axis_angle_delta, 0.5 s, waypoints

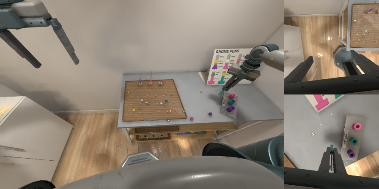R 457 -666 965, 0 1 -100, -73 -69 -1, 10. L 504 249 1249, 0 0 -100, 0 -100 0, 128. Base. Camera 129 -15 1457, 61 -11 -79, -18 -98 0

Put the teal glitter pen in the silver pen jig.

right position: -5.8 -9.0 -0.6; rotation: -0.93 0.32 -0.16 0.3; gripper: 0.0
left position: 0.0 0.0 0.0
base: 0.0 0.0 0.0
